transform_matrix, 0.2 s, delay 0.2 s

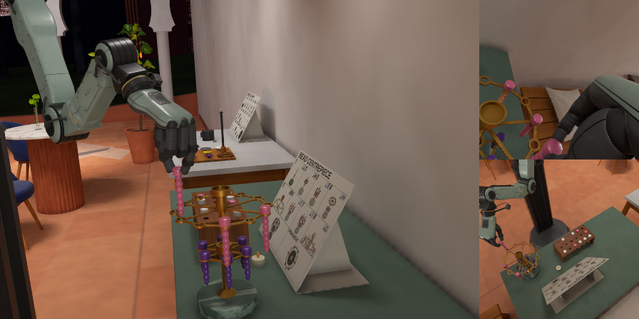R 436 -481 364, 2 -2 -100, 70 -72 3, 8, tips 20 37 148, 21 75 149, 8 54 78, -13 51 69. Camera 400 -1418 594, 17 96 -23, 98 -19 -5
matrix: 0.718 0.696 0.016 0.436 0.696 -0.718 -0.020 -0.481 -0.002 0.025 -1.000 0.364; gripper: 0.008; thumb: 0.020 0.037 0.148; index: 0.021 0.075 0.149; middle: 0.008 0.054 0.078; ring: -0.013 0.051 0.069

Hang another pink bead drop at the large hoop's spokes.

matrix: 0.718 0.696 0.016 0.435 0.696 -0.718 -0.020 -0.481 -0.002 0.025 -1.000 0.335; gripper: 0.000; thumb: 0.020 0.041 0.147; index: 0.021 0.071 0.148; ring: -0.013 0.050 0.069
